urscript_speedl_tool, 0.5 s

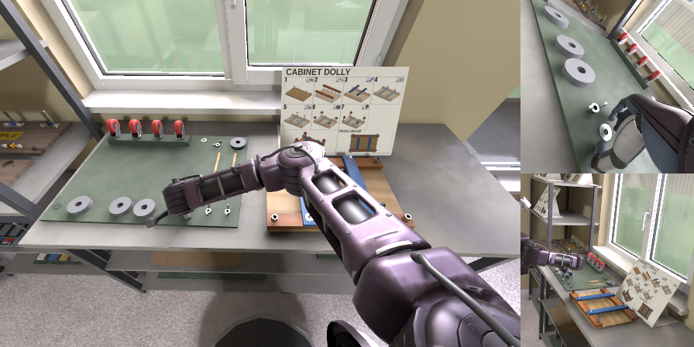R -229 547 332, 0 100 0, -50 0 87, 22, tips 14 15 91, 14 64 91, 5 36 62, -9 34 55, -18 33 50. Base. Head -15 49. Camera 556, 0 75 66, 100 0 0

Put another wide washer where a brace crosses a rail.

speedl(in_tool([0.000, 0.000, 0.003, 0.00, 0.00, 0.00]), a=5)
rq_move(208)
set_thumb([0.000, 0.011, 0.000])
set_index([0.001, -0.014, 0.000])
set_middle([0.000, 0.000, 0.000])
set_ring([0.000, 0.000, 0.000])
set_little([0.000, 0.000, 0.000])
set_base([0.000, 0.000, 0.000])
set_head([0.00, 0.00])
